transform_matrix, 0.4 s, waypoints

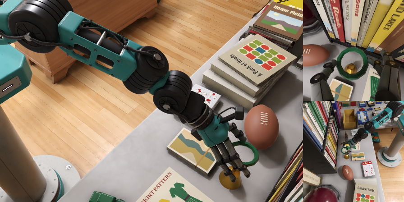R 783 332 145, 74 25 -62, 40 -91 12, 70, tips 0 -46 122, 19 65 122, 0 38 123, -19 65 122. Camera 858 -82 756, -42 50 -76, 77 64 -1
matrix: 0.537 0.399 0.743 0.783 0.336 -0.909 0.246 0.332 0.774 0.118 -0.623 0.145; gripper: 0.070; thumb: 0.000 -0.046 0.122; index: 0.019 0.065 0.122; middle: 0.000 0.038 0.123; ring: -0.019 0.065 0.122

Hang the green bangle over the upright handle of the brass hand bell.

matrix: 0.538 0.396 0.744 0.781 0.331 -0.911 0.246 0.332 0.775 0.114 -0.621 0.081; gripper: 0.055; thumb: 0.000 -0.034 0.122; middle: 0.000 0.022 0.122
